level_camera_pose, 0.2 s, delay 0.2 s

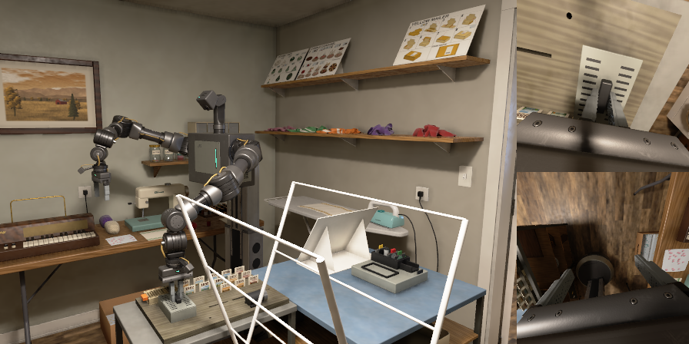R -762 361 1757, 0 100 0, -70 0 71, 110. L -296 629 1254, 0 100 0, -84 0 -54, 18. Base. Camera 1502, 0 14 99, 100 0 0
R309590689500600500430500571110 L426657563500600500416500446018 B500500500

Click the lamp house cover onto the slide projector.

R310590689 L426653563500600500416500446000
